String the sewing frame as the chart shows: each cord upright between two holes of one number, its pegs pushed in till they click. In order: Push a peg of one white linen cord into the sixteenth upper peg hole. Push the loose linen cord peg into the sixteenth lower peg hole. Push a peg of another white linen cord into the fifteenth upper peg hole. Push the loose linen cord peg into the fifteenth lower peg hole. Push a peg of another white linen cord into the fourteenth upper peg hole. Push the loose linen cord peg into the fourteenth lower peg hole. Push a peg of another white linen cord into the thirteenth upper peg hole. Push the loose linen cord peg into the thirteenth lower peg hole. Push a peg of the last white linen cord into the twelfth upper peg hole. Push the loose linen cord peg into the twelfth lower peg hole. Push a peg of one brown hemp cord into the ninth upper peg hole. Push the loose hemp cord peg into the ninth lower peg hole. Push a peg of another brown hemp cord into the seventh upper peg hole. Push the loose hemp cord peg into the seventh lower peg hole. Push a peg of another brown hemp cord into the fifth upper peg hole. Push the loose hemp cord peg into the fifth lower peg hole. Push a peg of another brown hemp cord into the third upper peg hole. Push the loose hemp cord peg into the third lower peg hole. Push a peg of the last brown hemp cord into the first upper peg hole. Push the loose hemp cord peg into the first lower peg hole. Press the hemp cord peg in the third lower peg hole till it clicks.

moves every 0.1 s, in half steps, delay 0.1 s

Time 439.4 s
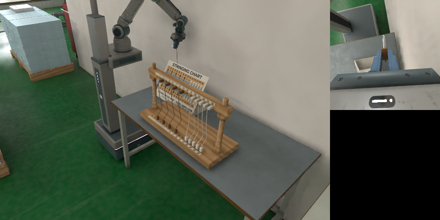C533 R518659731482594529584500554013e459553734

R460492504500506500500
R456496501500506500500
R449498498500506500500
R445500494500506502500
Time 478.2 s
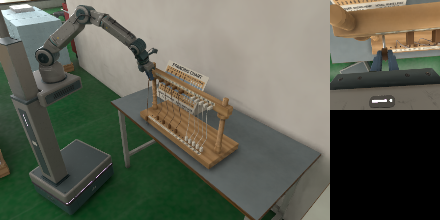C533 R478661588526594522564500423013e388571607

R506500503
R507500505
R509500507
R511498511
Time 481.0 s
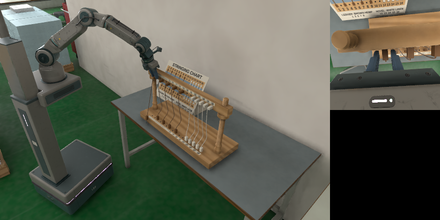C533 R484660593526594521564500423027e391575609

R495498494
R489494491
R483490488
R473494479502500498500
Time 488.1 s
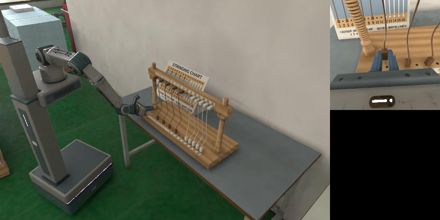C533 R478715588572535560564500423013e387621552

R500510500
R500510500
R500510500
R500510500
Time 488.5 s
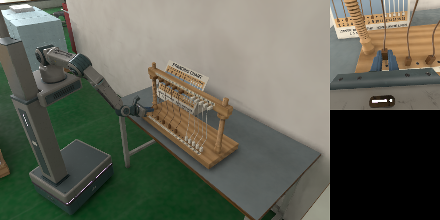C533 R478717588572535560564500423013e387623552

R502508500
R502506500
R500506500
R498508500
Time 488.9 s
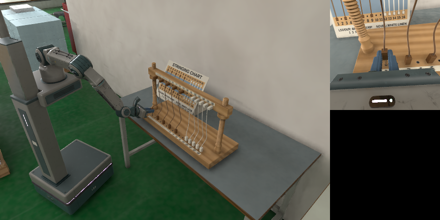C533 R479718588572535560564500423013e387625552

R498508498
R500510498
R500512498500500500500
R500512500
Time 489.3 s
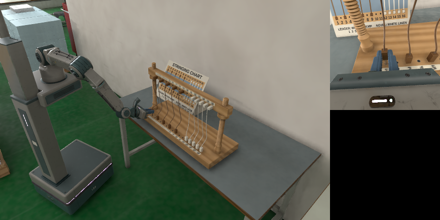C533 R478720588572534560564500423013e388627552

R500512500
R500514500
R500516500
R500512500
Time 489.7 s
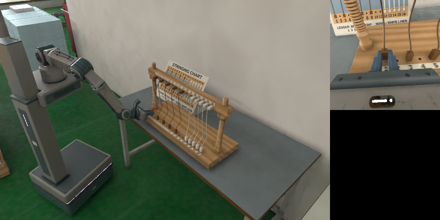C533 R478722588572534560564500423013e388629552

R500512500
R500514500
R500516500
R500514500
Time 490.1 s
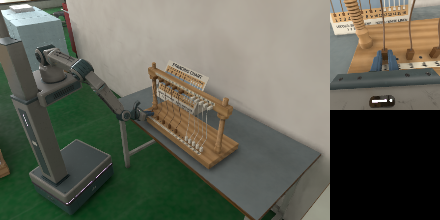C533 R478724588572534560564500423013e388631552

R500514500
hold
R500508500
R500504498
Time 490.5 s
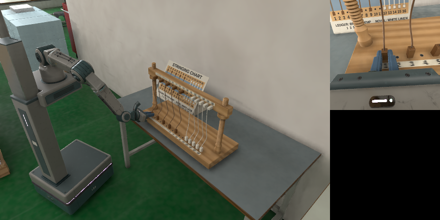C533 R478726588572534560564500423013e388632553

R500502498
R500498498
R500496498
hold
R500498500
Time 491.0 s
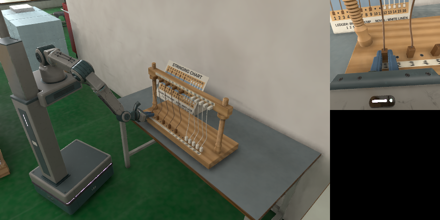C533 R478726588572534560564500423013e388632553

hold
R500500500
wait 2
R500500498500500500514
R500500498500500500511
hold
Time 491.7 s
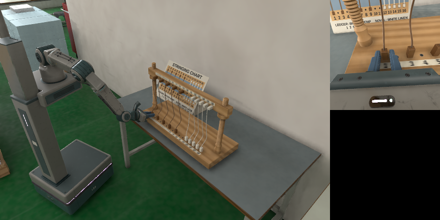C533 R478726587572534560564500423025e388632553

hold
R500498504
hold
R498500500
R496500496
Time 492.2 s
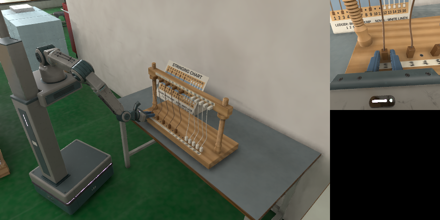C533 R479726588572534560564500423024e388632553

R489496493
R485492490
R480490484
R478488480
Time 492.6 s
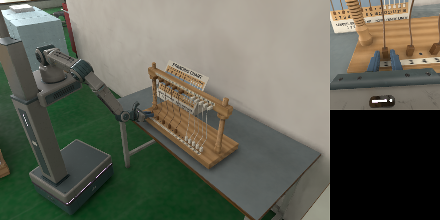C533 R476725586572534560564500423024e386630551

R481488478
R493492473
R508496467
R522498461
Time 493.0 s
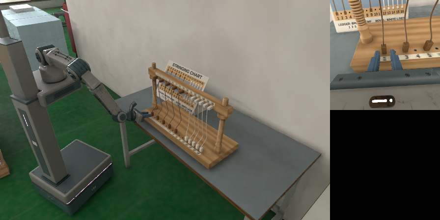C533 R473723581572534560564500423024e385628549

R530500460
R532502464
R532504476
R529506491
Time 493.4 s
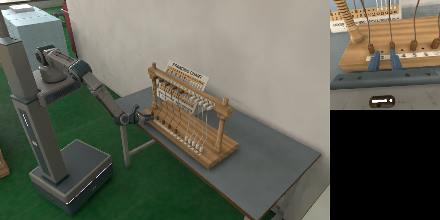C533 R479723574572534560564500423024e386631551

R527506503
R523510511
R522510516
R520510514
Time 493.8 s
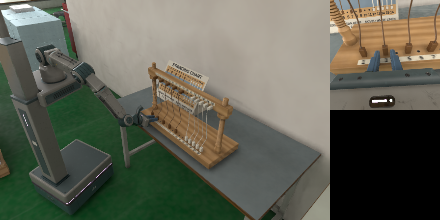C533 R485725574572534560564500423024e390637555

R513506511
R509504507
R504502504
R502500502
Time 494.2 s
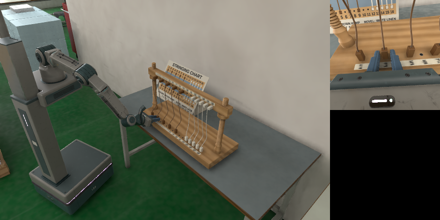C533 R488726576572534560564500423024e391639556

hold
hold
hold
R500500500500500500476
R500498500
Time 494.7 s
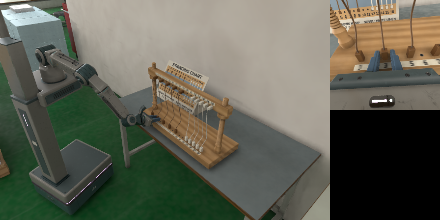C533 R488726576572534560564500423016e391639556

hold
hold
hold
hold
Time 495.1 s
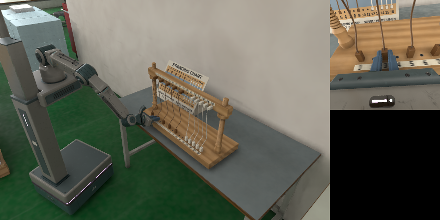C533 R488726576572534560564500423013e391638556

hold
hold
R500500500
hold
R500502500
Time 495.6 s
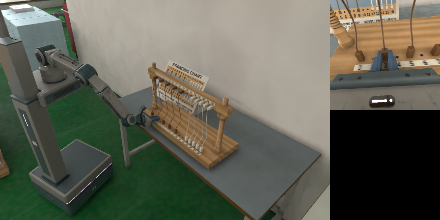C533 R488726576572534560564500423013e391638556

R500504500
hold
R500506500
hold
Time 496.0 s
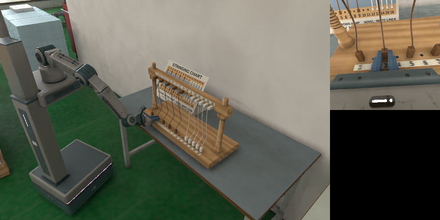C533 R488726576572534560564500423013e391639556

R500508500
hold
R500510502
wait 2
R502508500
R502502500
R502500500
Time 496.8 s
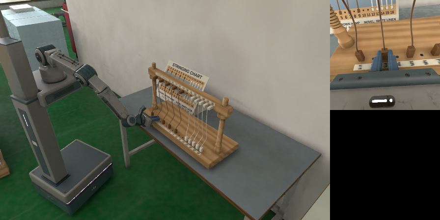C533 R488726576572533560564500423013e391639556

R500498500
hold
hold
R500498500500500500515
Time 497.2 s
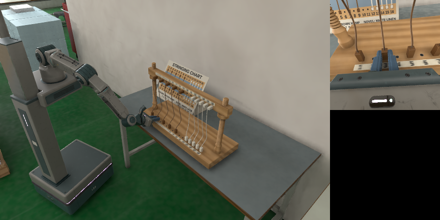C533 R488726576572534560564500423013e391639556

hold
hold
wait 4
R498498498
R493496495
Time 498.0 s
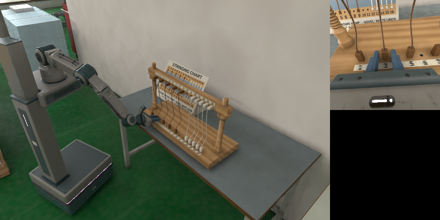C533 R488726576572534560564500423028e391638556

R487494489
R482492486
R478488482
R476488483
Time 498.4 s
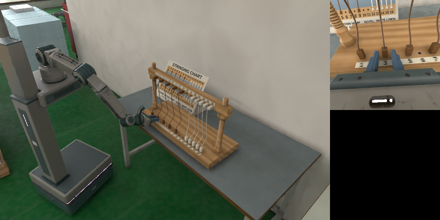C533 R486725574572534560564500423028e389636554

R476488481
R478490480
R480492482
R482492486
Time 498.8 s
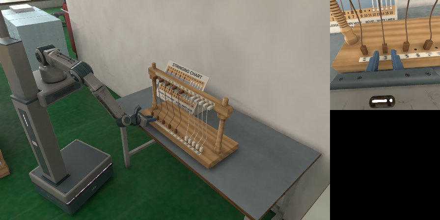C533 R480722570572534560564500423028e386632550

R487494491
R491496495
hold
hold
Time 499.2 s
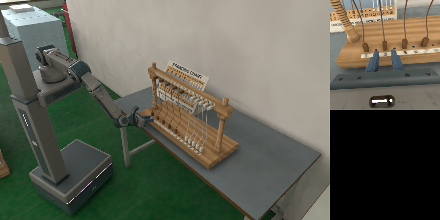C533 R478721568572534560564500423028e385630549

hold
R498496496500502500540
R493490493500504500540
R486480481500510500540
R481472474500514500540
